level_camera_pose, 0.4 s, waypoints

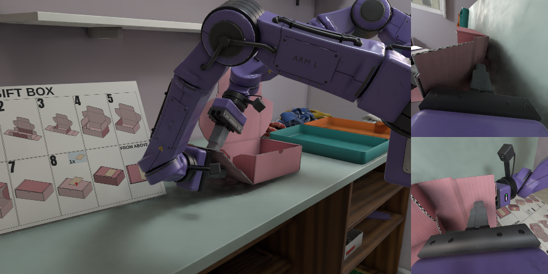R 23 256 923, -39 80 -45, -54 -59 -60, 0. L 42 316 938, 64 31 71, -20 95 -23, 0. Base. Camera 1166, 1 23 97, 100 -2 0
R506564481461580455446441440000 L511579484564531571480595477000 B500500500

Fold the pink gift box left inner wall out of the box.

R509562484460580454447440441000
